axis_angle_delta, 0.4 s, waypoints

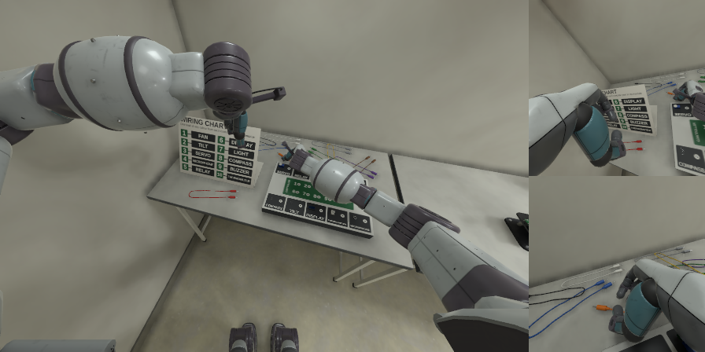R 858 -129 36, 46 45 -76, 69 -72 -1, 6, tips 24 39 133, 26 77 135, 9 55 93. L 565 83 387, 0 0 -100, -94 -34 0, 9, tips 24 -37 133, 26 -80 135, 8 -54 93. Base. Head 0 51. Camera 134 0 740, 63 0 -78, 0 -100 0

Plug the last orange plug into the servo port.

right position: 0.0 0.0 -0.6; rotation: 0.07 -0.86 -0.51 0.7; gripper: 0.6; thumb: 0.0 0.0 0.0; index: 0.0 0.0 0.0; middle: 0.0 -0.1 -0.1
left position: 0.0 0.0 -0.1; gripper: 1.0; thumb: 0.0 0.0 0.0; index: 0.0 0.0 0.0; middle: 0.0 0.0 0.0
head: -0.1 -0.2
